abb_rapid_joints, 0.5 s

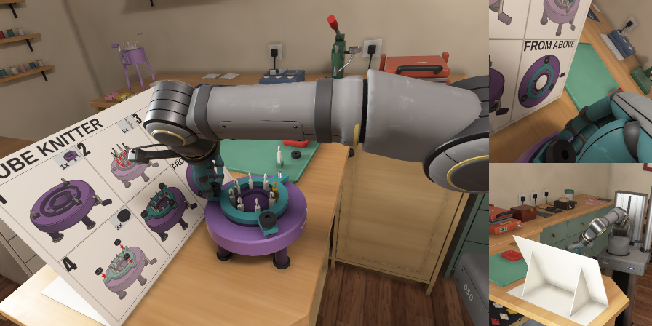R joints -11 54 -28 41 -15 82 83, 618 -100 122, 0 0 -100, 6 -100 0, 22, tips 13 20 105, 18 56 106, 3 55 106. Torso joints 539. Base. Camera 439 299 425, 23 -82 -52, -97 -20 -11
MoveAbsJ [-11.2,54.2,-27.9,41.3,-14.5,82.4,83.2], vmax, fine, tool0;
g_MoveTo 22.4;
Set_thumb [13.0,20.4,104.6];
Set_index [17.8,55.8,105.7];
Set_middle [3.2,55.0,105.8];
Set_torso [539.2];
Set_base [0.0,0.0,0.0];

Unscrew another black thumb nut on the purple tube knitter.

MoveAbsJ [-3.0,30.0,-13.5,78.0,-13.2,39.7,33.1], vmax, fine, tool0;
g_MoveTo 3.9;
Set_thumb [14.1,40.0,99.0];
Set_index [17.4,43.2,101.8];
Set_middle [3.2,49.9,102.8];
